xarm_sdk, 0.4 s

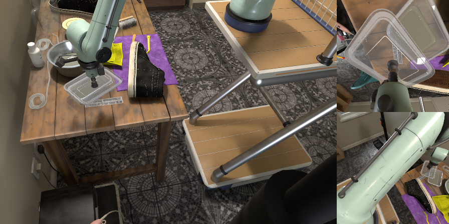R 859 42 108, 0 0 -100, 8 -100 0, 0. Camera 805 704 730, -21 -61 -77, -97 25 7
arm.set_servo_cartesian([859.3, 41.7, 107.9, -180.0, 0.1, 4.7])
arm.set_gripper_position(0)

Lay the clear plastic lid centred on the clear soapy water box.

arm.set_servo_cartesian([877.2, -6.0, 99.0, -179.9, 0.2, 6.6])
